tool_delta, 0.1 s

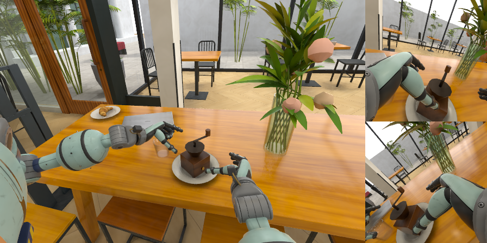R 108 427 452, -54 40 74, 81 0 59, 96, tips 15 -12 123, 21 103 125, 4 106 125, -13 107 121. L -42 408 569, 80 60 -4, -20 21 -96, 63, tips 15 6 125, 15 -101 125, 6 -44 74, -10 -40 66. Camera 561, -3 50 87, 100 5 0

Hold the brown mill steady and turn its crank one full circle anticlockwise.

R508500483500500500500t500501501i500502499m500500500r500499500 L498501500500500500508t500506499i500495499m500500500r500500500
